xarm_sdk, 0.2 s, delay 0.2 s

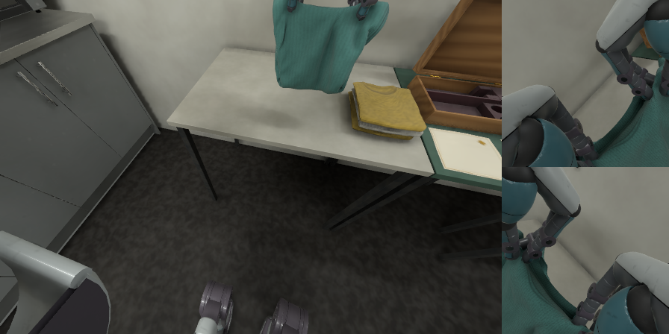R 804 -66 296, 2 0 -100, 93 38 2, 4, tips 23 41 154, 32 65 155, 5 65 155. L 803 82 298, 1 0 -100, -95 32 -1, 0, tips 23 -46 154, 31 -65 156, 7 -62 154. Base. Head 17 57. Camera 246 21 411, 52 16 -84, 29 -96 0
right.set_servo_cartesian([803.9, -66.5, 296.2, 179.0, 0.2, 112.3])
right.set_gripper_position(26)
right.move_thumb(22.9, 41.2, 153.5)
right.move_index(32.4, 65.2, 154.7)
right.move_middle(4.7, 65.4, 155.4)
left.set_servo_cartesian([802.7, 81.8, 298.3, -179.6, 0.0, -108.5])
left.set_gripper_position(0)
left.move_thumb(23.1, -45.6, 153.7)
left.move_index(31.2, -65.2, 155.6)
left.move_middle(6.5, -61.9, 153.7)
base.move(0.0, 0.0, 0.0)
head.move(17.0, 56.8)

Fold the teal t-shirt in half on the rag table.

right.set_servo_cartesian([803.9, -67.0, 296.2, 179.0, 0.3, 112.3])
right.set_gripper_position(0)
right.move_thumb(25.1, 75.0, 140.3)
right.move_index(28.5, 44.0, 144.7)
right.move_middle(6.5, 52.7, 148.9)
left.set_servo_cartesian([802.7, 81.7, 298.3, -179.6, 0.0, -108.6])
left.move_thumb(25.7, -79.1, 139.5)
left.move_index(27.9, -41.1, 144.6)
left.move_middle(6.6, -54.5, 148.8)
base.move(-1.1, 48.4, 3.0)
